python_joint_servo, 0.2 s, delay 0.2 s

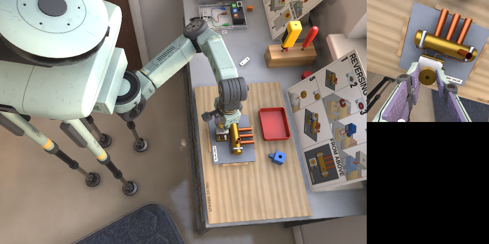R joints -57 97 58 122 67 113 77, 580 -15 107, 2 1 -100, 53 -85 0, 27. Torso joints 558. Base. Camera 510 -438 1053, -7 39 -92, 98 17 0
arm.servo_j([-0.998, 1.694, 1.004, 2.127, 1.162, 1.975, 1.341])
arm.gripper.move(0.027)
torso.move(0.558)
base.move(0.000, 0.000, 0.000)

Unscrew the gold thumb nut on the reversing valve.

arm.servo_j([-1.056, 1.789, 1.058, 2.122, 1.113, 1.873, 0.783])
arm.gripper.move(0.001)
